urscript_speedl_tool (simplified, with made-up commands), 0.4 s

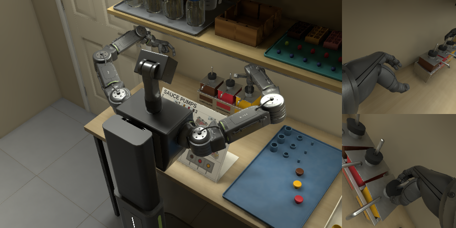R 320 1193 1519, 0 100 -1, 24 1 97, 39, tips 12 14 104, 20 66 105, 5 64 105, -8 34 49, -17 33 45. L -82 1148 1778, 39 76 -51, -80 0 -60, 49, tips 13 -8 104, 20 -70 106, 5 -70 106, -8 -34 55, -18 -33 50. Base. Camera 1391, -4 66 75, 100 6 0

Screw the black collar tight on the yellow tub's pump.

right: speedl(in_tool([0.000, 0.001, -0.001, 0.00, 0.00, 0.83]), a=5)
right: rq_move(180)
right: set_thumb([0.000, 0.000, 0.000])
right: set_index([0.000, 0.000, 0.000])
right: set_middle([0.000, 0.000, 0.000])
right: set_ring([0.000, 0.002, -0.003])
right: set_little([0.000, 0.003, 0.000])
left: speedl(in_tool([0.000, 0.000, 0.000, 0.00, 0.00, 0.00]), a=5)
left: rq_move(101)
left: set_thumb([0.000, 0.000, 0.000])
left: set_index([0.000, 0.000, 0.000])
left: set_middle([0.000, 0.000, 0.000])
left: set_ring([0.000, 0.000, 0.000])
left: set_little([0.000, 0.000, 0.000])
set_base([0.000, 0.000, 0.000])
